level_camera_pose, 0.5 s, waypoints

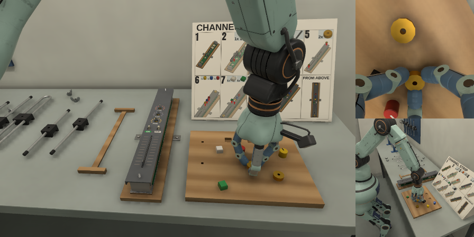R 154 389 378, 0 100 0, -96 0 -28, 17, tips 0 -16 147, 14 8 147, -15 9 147. Base. Camera 404, -3 56 83, 100 5 0
R538597345500600500404500472017t500500500i500500500m500500500 B500500500

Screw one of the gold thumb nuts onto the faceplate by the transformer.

R539594345500600500404500472003t500508496i490493495m510494495
